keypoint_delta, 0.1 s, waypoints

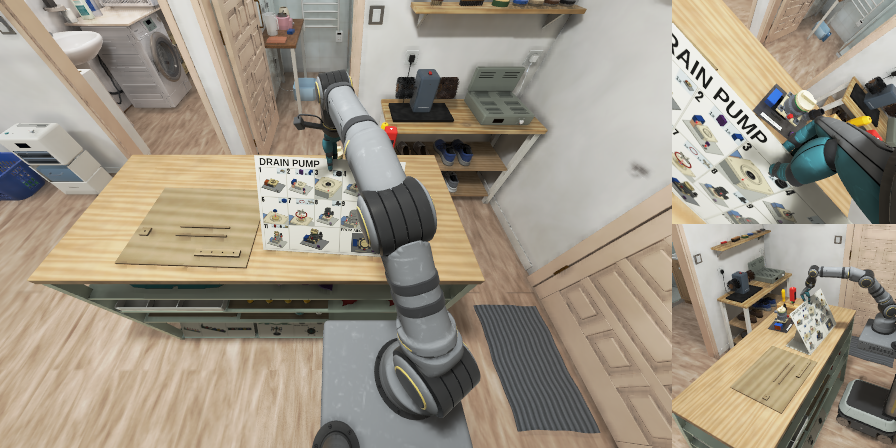R -16 427 526, -1 93 -37, 3 37 93, 1, tips 12 32 104, 18 46 106, 2 46 105. Base. Head 0 53. Camera 675, 0 80 60, 100 0 0

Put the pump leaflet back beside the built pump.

R499500501500496491501503507t500494499i500506499m500506499 B500499500 E501500
